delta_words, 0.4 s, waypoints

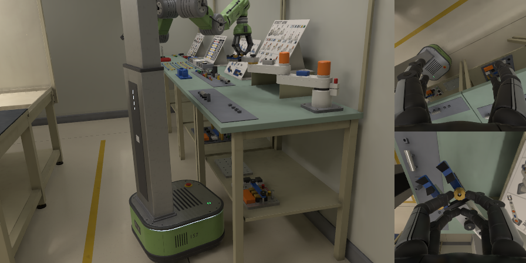R 239 176 1898, 2 100 -9, 97 0 25, 19, tips 19 -18 147, 18 17 147, -18 6 143, -18 -6 143. L -391 204 2209, 0 100 0, 27 0 96, 126, tips 18 74 147, 18 -74 147, -18 -74 147, -18 74 147. Base. Camera 1196, -1 30 95, 100 4 0

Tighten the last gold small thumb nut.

R right 2 up 10 away 1 ccw 7 open 6t500497500i500503500m500504500r500496500 L right 0 tipaway 0 B500500500
